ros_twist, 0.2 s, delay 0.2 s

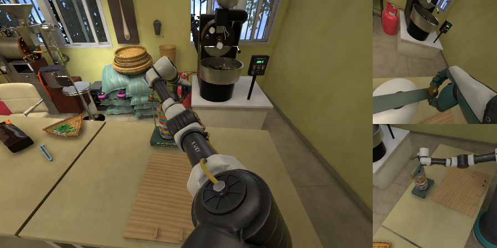R 419 -738 323, 0 -1 -100, -24 -97 1, 23, tips 14 26 124, 24 63 125, 6 65 125, -10 40 60, -21 40 54. Base. Head -62 38. Camera 32 -84 748, 37 -69 -63, -88 -47 0

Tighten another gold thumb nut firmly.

twist: {linear: {x: 0.001, y: -0.003, z: -0.003}, angular: {x: 0.00, y: 0.01, z: 1.06}}
gripper: {position: 0.030}
thumb: {thumb_x: 0.000, thumb_y: -0.032, thumb_z: 0.001}
index: {index_x: 0.001, index_y: 0.028, index_z: 0.001}
middle: {middle_x: 0.001, middle_y: 0.028, middle_z: 0.002}
ring: {ring_x: 0.000, ring_y: 0.000, ring_z: 0.000}
little: {little_x: 0.000, little_y: 0.000, little_z: 0.000}
cmd_vel: {linear: {x: 0.000, y: 0.000}, angular: {z: 0.00}}
head: {pan: 0.00, tilt: 0.00}
